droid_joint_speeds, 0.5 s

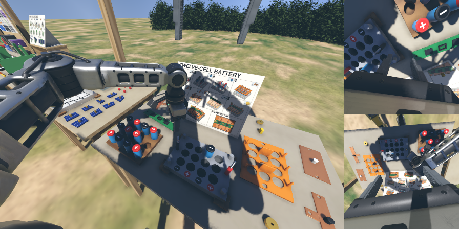R joints 133 5 -94 63 -51 109 -108, 403 4 435, 0 0 -100, 16 99 0, 110. L joints 95 26 -98 93 94 -84 4, 457 76 116, 0 0 -100, 89 45 0, 50. Torso joints 431. Base. Head 12 41. Camera 123 17 462, 74 16 -65, 21 -98 0

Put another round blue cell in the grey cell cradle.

[0.00, 0.00, 0.00, -0.01, 0.00, 0.01, 0.00, 0.00, 0.06, 0.63, -0.05, 0.16, 0.02, -0.02, -0.47, 0.55, -0.002, 0.000, 0.000, 0.000, 0.00, 0.00]
